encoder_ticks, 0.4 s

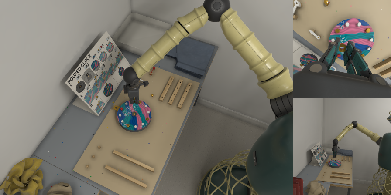R joints 126 39 31 98 -63 -57 -154, 777 -322 137, 0 -1 -100, -17 98 -1, 21. Torso joints 669. Base. Camera 616 369 1336, 7 -51 -86, -99 -11 -1
3486,2489,2405,3160,1334,1402,297,21,669,0,0,2048

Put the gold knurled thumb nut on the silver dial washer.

3453,2461,2441,3167,1319,1410,164,0,669,0,0,2048
